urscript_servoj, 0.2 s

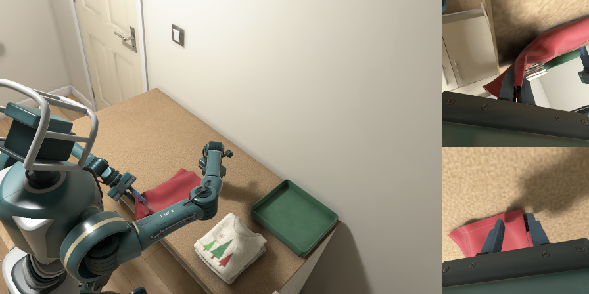R joints 87 12 -99 54 -85 75 36, 600 -73 35, 5 8 -100, 11 -99 -7, 40. L joints 45 56 -82 139 -152 35 169, 316 20 48, 34 -77 -54, 85 0 53, 7. Torso joints 336. Base. Camera -94 -702 1097, 56 48 -67, 71 -70 9
servoj([1.5197, 0.2070, -1.7362, 0.9468, -1.4860, 1.3076, 0.6236]) # right
rq_move(162) # right
servoj([0.7809, 0.9747, -1.4306, 2.4257, -2.6504, 0.6103, 2.9467]) # left
rq_move(239) # left
set_torso([0.336])
set_base([0.000, 0.000, 0.0000])

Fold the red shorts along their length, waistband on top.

servoj([1.4954, 0.1986, -1.7430, 0.9278, -1.4956, 1.2854, 0.6151]) # right
servoj([0.7805, 0.9752, -1.4307, 2.4258, -2.6507, 0.6088, 2.9463]) # left
rq_move(240) # left
